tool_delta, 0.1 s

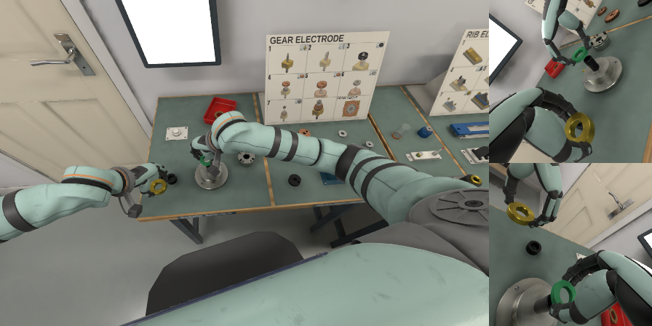R -107 507 313, 0 100 1, -84 -1 54, 34, tips 13 14 104, 20 59 105, 5 62 105. L -234 518 232, -1 100 -1, -36 -1 -93, 38, tips 13 -12 104, 20 -64 105, 5 -63 106. Base. Head -17 56. Camera 1426, 2 86 51, 100 -2 0

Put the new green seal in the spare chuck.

R505495505501500500485t501517496i499492498m500491497 L500500500500500500485t502482497i499510498m500509498 B500500500 E501500
